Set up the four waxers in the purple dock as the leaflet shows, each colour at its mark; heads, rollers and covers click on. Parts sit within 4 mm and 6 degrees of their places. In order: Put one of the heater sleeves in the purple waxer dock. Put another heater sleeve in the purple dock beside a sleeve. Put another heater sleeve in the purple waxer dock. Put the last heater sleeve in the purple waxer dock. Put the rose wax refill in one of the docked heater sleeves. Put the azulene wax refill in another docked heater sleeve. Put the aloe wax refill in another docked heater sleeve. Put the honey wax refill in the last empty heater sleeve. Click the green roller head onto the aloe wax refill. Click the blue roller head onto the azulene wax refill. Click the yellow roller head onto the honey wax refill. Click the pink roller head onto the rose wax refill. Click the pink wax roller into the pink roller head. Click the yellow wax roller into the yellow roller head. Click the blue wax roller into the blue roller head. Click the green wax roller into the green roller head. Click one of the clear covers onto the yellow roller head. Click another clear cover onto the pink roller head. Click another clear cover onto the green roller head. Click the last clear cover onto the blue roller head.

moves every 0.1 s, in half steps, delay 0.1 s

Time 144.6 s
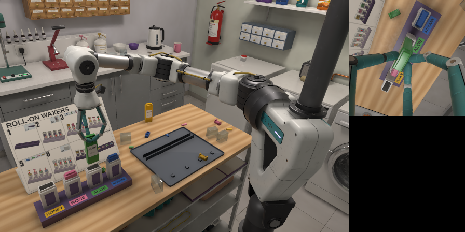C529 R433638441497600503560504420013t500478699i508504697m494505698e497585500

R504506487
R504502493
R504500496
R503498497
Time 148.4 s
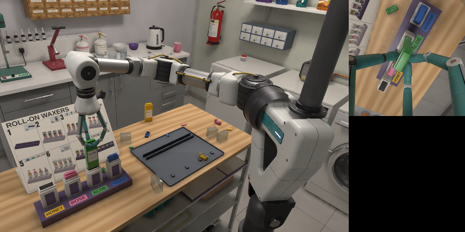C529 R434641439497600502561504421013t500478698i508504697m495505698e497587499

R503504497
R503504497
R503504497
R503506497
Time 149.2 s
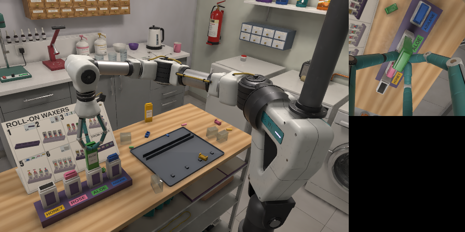C529 R434644439497600502561504421013t500478698i508504697m495505698e497588499

R504510498
R503510500
R503510497
R503510497
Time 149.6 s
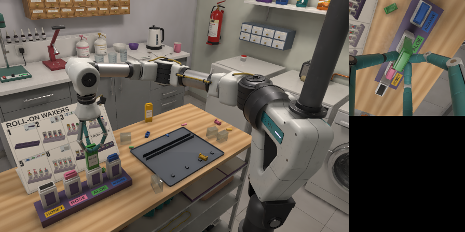C529 R434647439497600502561504421013t500478698i508504697m495505698e498589500

R503510497
R504510498
R503510500
R503510497
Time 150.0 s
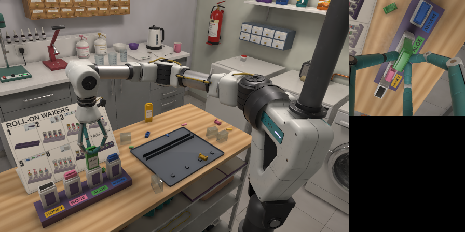C529 R434649439497600502561504421013t500478698i508504697m495505698e498590500

R503510497
R503512497
R503512500
R503510500
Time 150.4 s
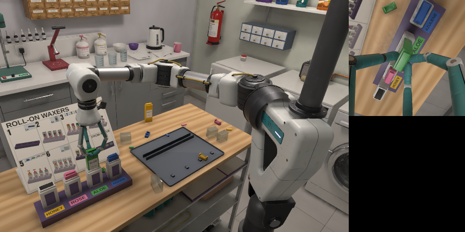C529 R434652439497600502561503421013t500478698i508504697m495505698e498591500

R501510499
R503510497
R503510497
R503510497
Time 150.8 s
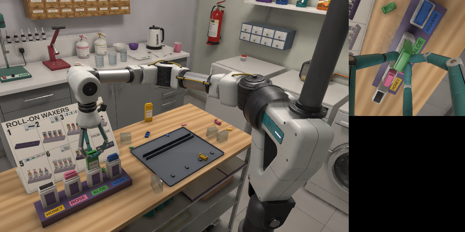C529 R434654439497600502561503421013t500478698i508504697m495505698e498592500

R503510500
R503510500
R504510498
R503510497
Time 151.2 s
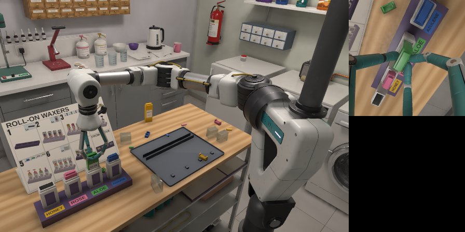C529 R434657439497600502561504421013t500478698i508504697m495505698e499593500

R503510497
R503510497
R503510497
R503510497
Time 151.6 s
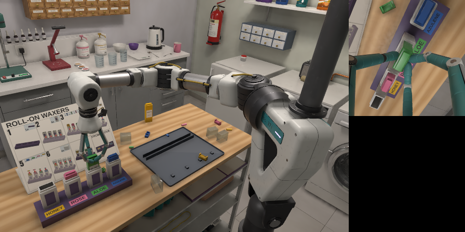C529 R434659439497600502561504421013t500478698i508504697m495505698e499594500

R503510497
R503510497
R504510498
R503510500
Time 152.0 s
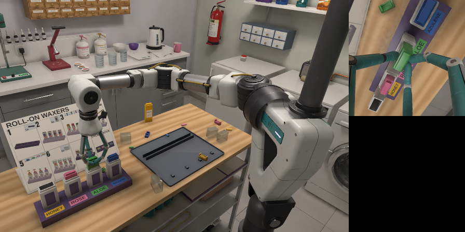C529 R434662439497600502561504421013t500478698i508504697m495505698e499595500

R503510500
R501510499
R503510497
R503510497
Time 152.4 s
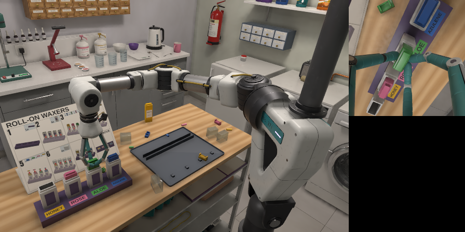C529 R434664439497600502561503421013t500478698i508504697m495505698e499596500

R503510497
R501510499
R503512497
R503512497
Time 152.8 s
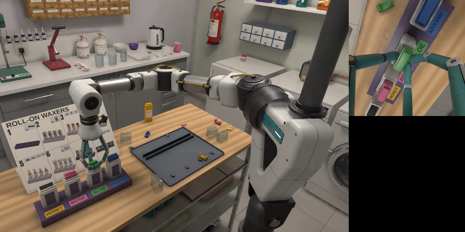C529 R434667439497600502561504421013t500478698i508504697m495505698e499597500

hold
R504496498
R501496499
hold
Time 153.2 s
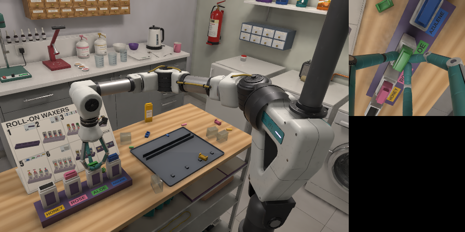C529 R434668439496600502561504421013t500478698i508504697m495505697e499598500

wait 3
R504498498t500521493i494491497m507489495
Rt500508498i499495499m502494499
Rt500499500i501500500m499500500
Rt500498500
Rt500499500i502501500m498501500
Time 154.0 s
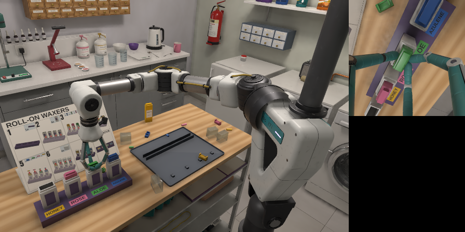C529 R434668439497600502561504421015t500477699i508505697m494506698e499597500

R501498499t500499500i503501500m497501500
Rt500496500i507503500m493503500
Rt500488500i515508501m482509501
Rt500489501i514508502m483508502
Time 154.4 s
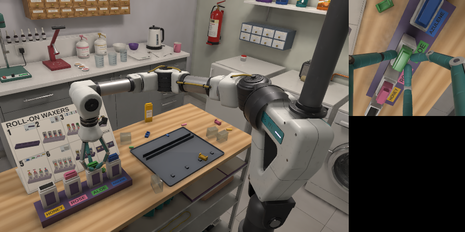C529 R433668439497600502561504421025t500472699i514508697m489508698e499598500

Rt500495501i510506502m487506502
Rt500501500
Rt500504500i502501501
Rt500504500i501501500
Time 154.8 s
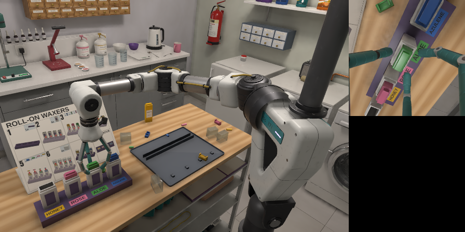C529 R433668439497600502561504421051t500465699i526515699m473516700e499598500

hold
hold
hold
R504478498
R504456504
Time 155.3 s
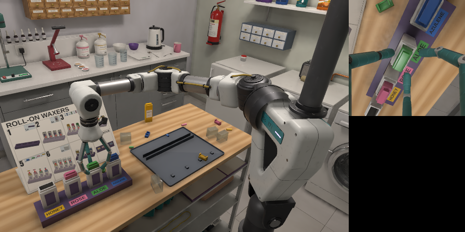C529 R433668439497600502561504421050t500468699i527516699m473516700e499598500

R510434522499500499500
R516430544498502496500t500499500i501501500m499500500
R524442572497504494500
R532462593
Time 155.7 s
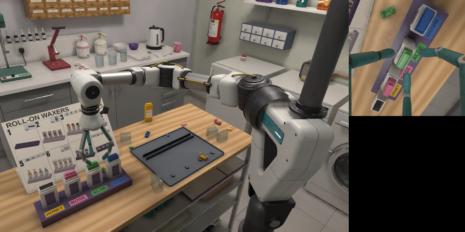C529 R435657444498600501560502420051t500468699i527516699m473516700e501594503

R534480609500504497500
R533492613500504497500
R531498612501504499500
R531500612500504500500
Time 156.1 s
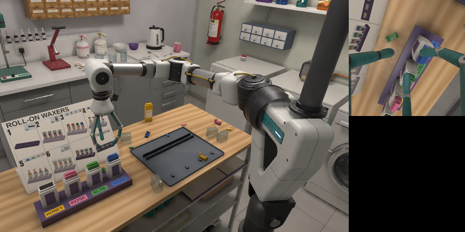C529 R441654464500600500558500419051t500468699i528516699m473516700e511591514

R531498612500504500500
R533498613500504500500
R531498612500504500500
R531498612500504500500
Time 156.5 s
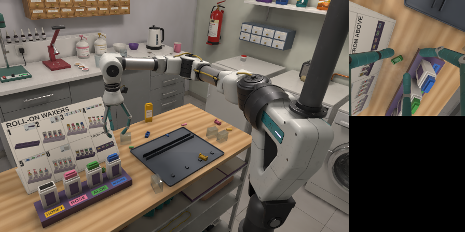C529 R446655484500600500556500417051t500468699i528516699m473516700e524590523

R533498613501504499500
R533498613503504500500
R531498612501504501500
R531498612501504501500
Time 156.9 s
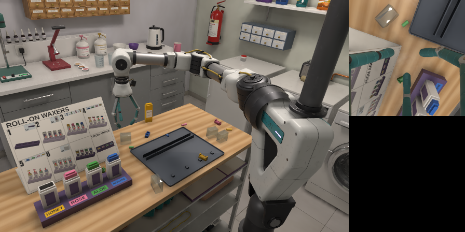C529 R452655505500600500554500416051t500468699i528516699m473516700e536587530

R533500613500504500500
R531498612500504500500
R530498613500504500500
R531498612501504501500
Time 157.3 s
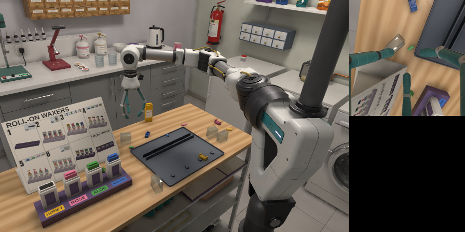C529 R457655526500600500552500415051t500468699i528516699m473516700e546584533

R533498613503506500500
R531498614
R531500614500504500500
R531500614500504500500
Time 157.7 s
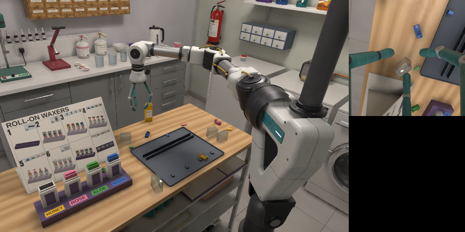C529 R462655547500600500550500413051t500468699i528516699m473516700e551583535

R533500613501504501500
R531500609501504501500
R529504602
R526510591503502500500
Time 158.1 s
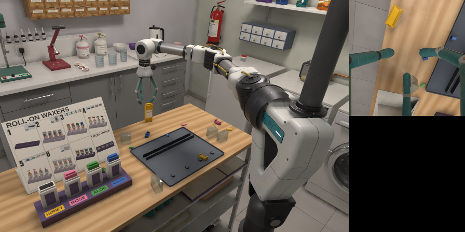C529 R468656568500600499547500412051t500468699i528516699m473516700e553582535

R521516573503502500500
R517516556
R512512538
R508508524
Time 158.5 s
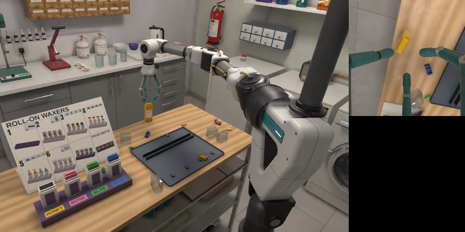C529 R471659582500600500547500412051t500468699i528516699m473516700e549584534

R505502512
R504500504
hold
hold
hold
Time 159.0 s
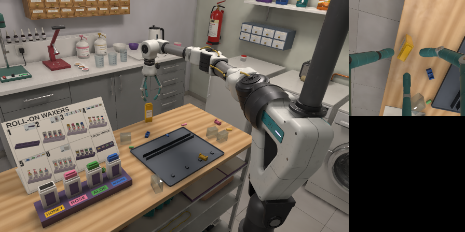C529 R471660585500600500547500412051t500468699i528516699m473516700e548584534

R503504497t500501500i500499500
R504514498
R504528498
R506536497
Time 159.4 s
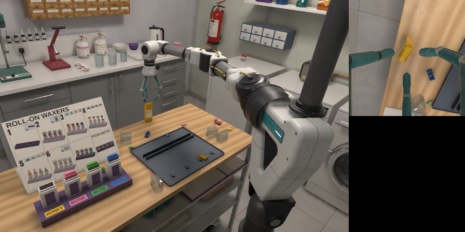C529 R471662585500600500547500412051t500468699i528516699m473516700e548585534

R504538496
R504536496
R503530497
R503524497
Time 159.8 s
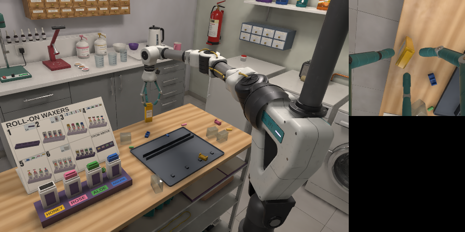C529 R471670585500600500547500412051t500468699i528516699m473516700e547586534

R503514497
R504508496
hold
hold
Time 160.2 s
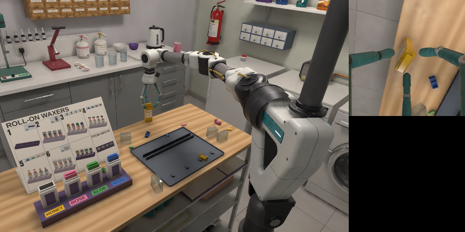C529 R471673585500600500547500412051t500468699i528516699m473516700e547587533

R503498497
hold
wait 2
Rt500503500i498499500m503498500
Rt500505500i496498500m505497500
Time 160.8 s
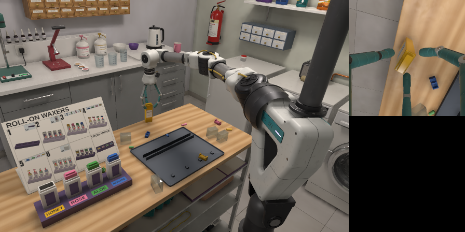C529 R471673585500600500547500412051t500469699i528516699m473516700e546588533

Rt500505500i496498500
Rt500505500i496498500m505497500
Rt500505500i496498500m505497500
Rt500505500i496498500m505497500
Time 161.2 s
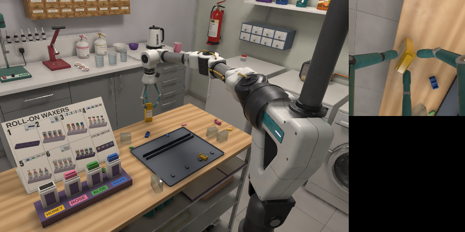C529 R471673585500600500547500412038t500475699i523513699m479512700e546588533

Rt500505500i496498500m505497500
Rt500505500i496498500m505497500
Rt500501500i496498500m501499499
Rt500499500i496498500
Ri496497500
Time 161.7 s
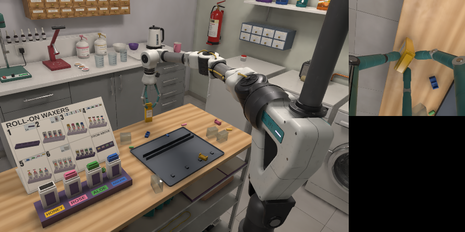C529 R471673585500600500547500412028t500480700i518511699m483510700e546588533

Ri496497500
Ri496497500
R504496496i496497500m500500501
Ri495497500
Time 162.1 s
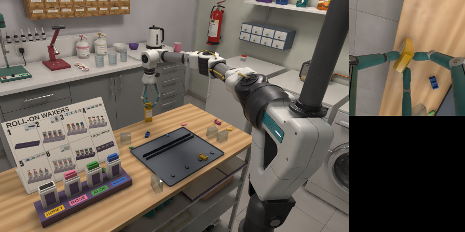C529 R471673585500600500547500412026t500478700i514509700m483510699e546588533

Ri495496499
Ri494496499
Ri494495499
hold
Ri494495499
Ri494495499
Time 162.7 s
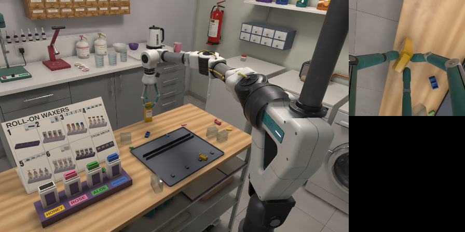C529 R471673585500600500547500412024t500477700i509507700m483510700e547587533

Ri494495499
Rt500505498i495495497m505497498
Rt500512496i487491493m513493495
Rt500519494i480486489m521488492
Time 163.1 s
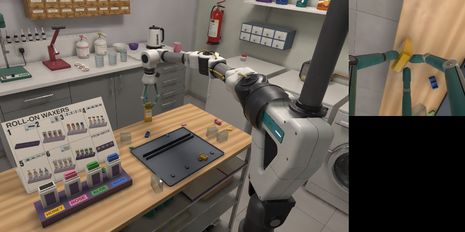C529 R471673585500600500547500412021t500476700i507506701m484509700e547587533

Rt500520494i479483488m519489492
Ri483483490m514490494
Rt500520494i484483491m513491494
Rt500519494i485483491
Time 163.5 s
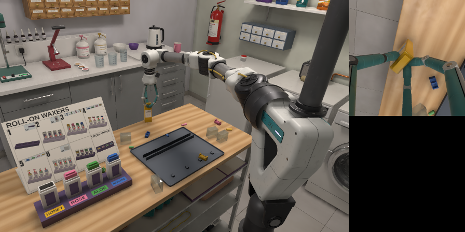C529 R471673585500600500547500412012t500479699i501507698m492505697e547588533

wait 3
Ri486482491m513490494
R503492497
R503472497
R503450494
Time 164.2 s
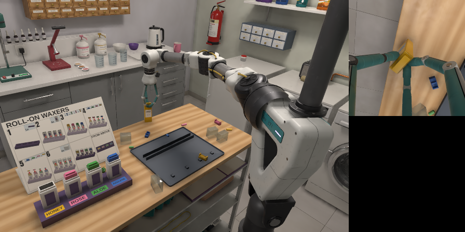C529 R471673585500600500547500412012t500478699i501506698m492505697e547587534

R505422483i487481491m512490494
R503404467
R500400443
R499406424
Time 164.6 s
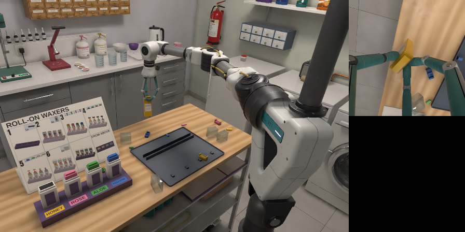C529 R471660582499600500547501412012t500478699i501506698m492505697e550584534

R497414408i488480491
R492422401499498499500
R487436394500492500500
R480454388500488500500
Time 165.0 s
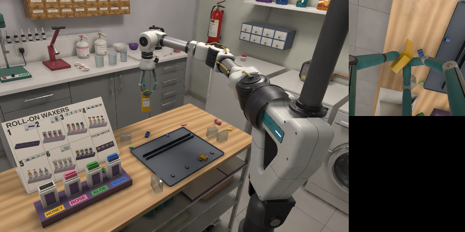C529 R470645566500600501547501412012t500478699i501506698m492505697e555580536

R474464382500484500500i488479492m511489495
R471470380500482500500
R470472378499480501500
R471474380500480503500i489479491
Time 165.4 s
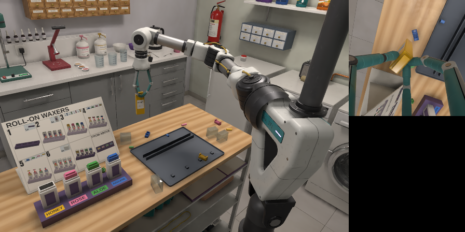C529 R464639545499600502556502417012t500478699i501506699m492504697e554580536

R473474381501480501500
R473474381501480501500
R472474378500480500500
R472472378500480500500t500521493i490479491m510490495
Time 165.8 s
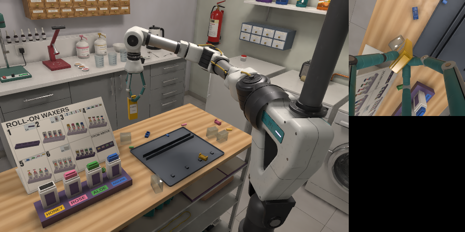C529 R458635524498600503566504425012t500477699i501505699m492504697e548582534

R474472380500480500500e438508479
R470474381501480501500
R466476383501484501500
R459482385501488501500i491479491
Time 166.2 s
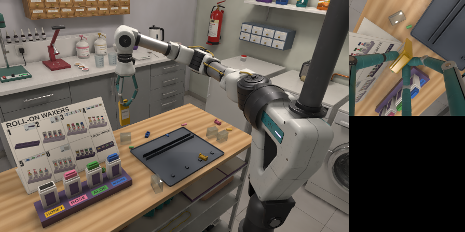C529 R453630502497600503575504434012t500477699i501505699m492504697e536584530

R449490389499492501500
R442494394
R437496397e416504441
R434496397i492479492m509491495e419488438
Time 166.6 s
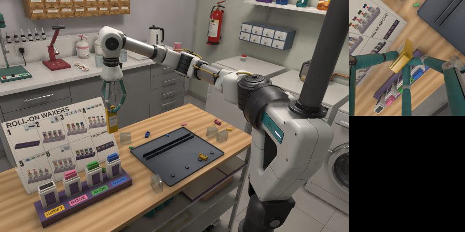C529 R443629483497600503578504437012t500477699i501505698m492503697e521586521

R432498396e423472436
R432496399
R433496402
R431496400
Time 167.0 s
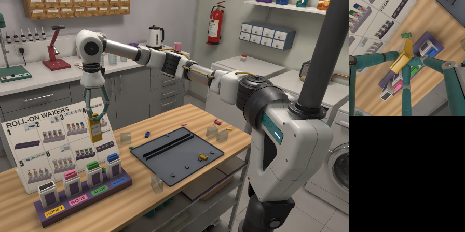C529 R430629464497600503578504437012t500477699i501505698m492503697e506583509

R432498399m508490496
R432496399
R431496397
R432498396
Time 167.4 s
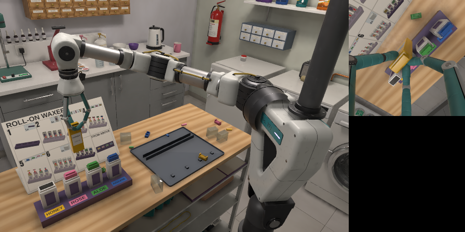C529 R416629446497600503578504437012t500477699i501505698m492503697e493581493

R441504393
R449510392
R464516397
R475522405
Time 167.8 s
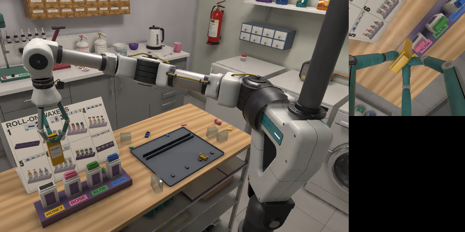C529 R405631427497600503578504437012t500477699i501505698m492503697e483579472

R488526424
R494526444
R498520463
R502512477t500522493i492480493m507489496
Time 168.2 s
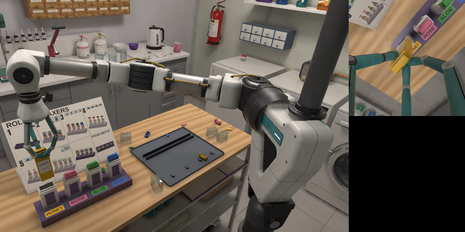C529 R402636414497600503578504437012t500477699i501505698m492503697e479580459

R501506487
R501502493
hold
hold
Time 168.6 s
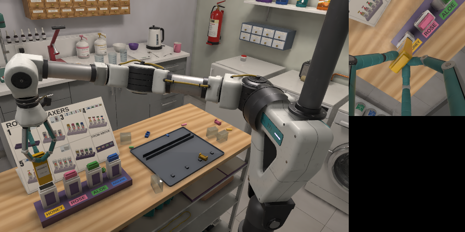C529 R401638412496600503578505437012t500477699i501505698m492503697e479581457

hold
R507502498
R507508498499502501500
R506512500
R506512500497502503500
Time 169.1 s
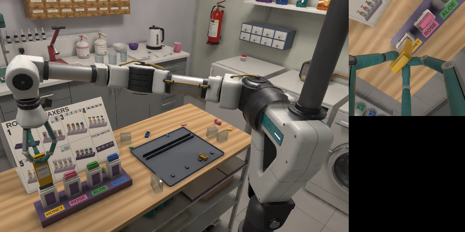C529 R402639412496600502577505437012t500477699i501505699m492503697e479581458

R506508500497502503500
R506506500
R504502498
R504502498
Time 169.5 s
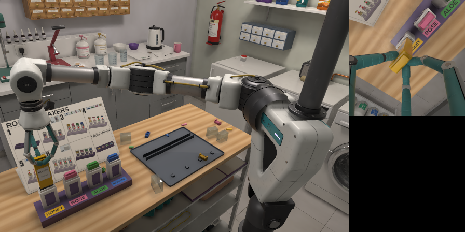C529 R402641412495600501577505436012t500477699i501505699m492503697e480583460

hold
hold
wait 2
R503496497i493481493m506488495
R503498497499502501500
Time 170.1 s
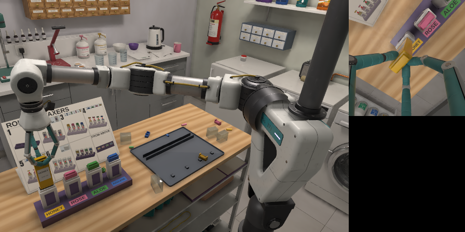C529 R402642412495600501577505436012t500477699i501505699m492503697e480584461

R503500497
R503502497
R501502499
R504502498
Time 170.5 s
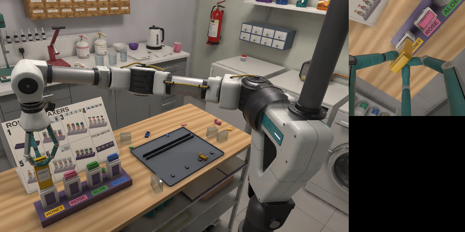C529 R402642412494600500576505435012t500477699i501505698m491503697e480584461

R504502498
R504504498
R503506500
R504508498
